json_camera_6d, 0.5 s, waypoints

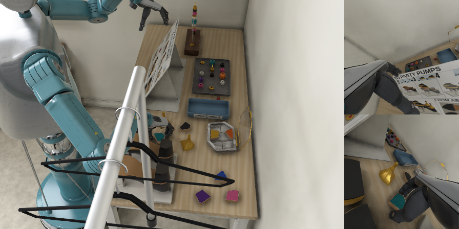R -55 90 1370, 0 70 72, 92 -28 27, 54, tips 15 12 125, 21 81 125, 4 81 125. L -79 -384 1374, 0 70 72, -91 30 -30, 96, tips 15 12 123, 21 -106 124, 4 -106 125. Base. Camera 1064, 0 -70 -72
{"right": {"position": [-0.055, 0.090, 1.370], "rotation": [-0.390, -0.660, 0.642, 0.921, -0.279, 0.273], "gripper": 0.054, "thumb": [0.015, 0.012, 0.125], "index": [0.021, 0.081, 0.125], "middle": [0.004, 0.081, 0.125]}, "left": {"position": [-0.079, -0.384, 1.374], "rotation": [0.424, 0.651, -0.629, -0.906, 0.304, -0.296], "gripper": 0.096, "thumb": [0.015, 0.012, 0.123], "index": [0.021, -0.106, 0.124], "middle": [0.004, -0.106, 0.125]}, "base": [0.000, 0.000, 0.000]}

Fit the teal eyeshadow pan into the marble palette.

{"right": {"position": [-0.055, 0.093, 1.369], "rotation": [-0.390, -0.659, 0.643, 0.921, -0.280, 0.272], "gripper": 0.030, "thumb": [0.015, 0.025, 0.125], "index": [0.021, 0.068, 0.125], "middle": [0.004, 0.068, 0.125]}, "left": {"position": [-0.079, -0.384, 1.374], "rotation": [0.424, 0.651, -0.629, -0.906, 0.304, -0.296], "gripper": 0.096, "thumb": [0.015, 0.012, 0.123], "index": [0.021, -0.106, 0.124], "middle": [0.004, -0.106, 0.125]}, "base": [0.000, 0.000, 0.000]}
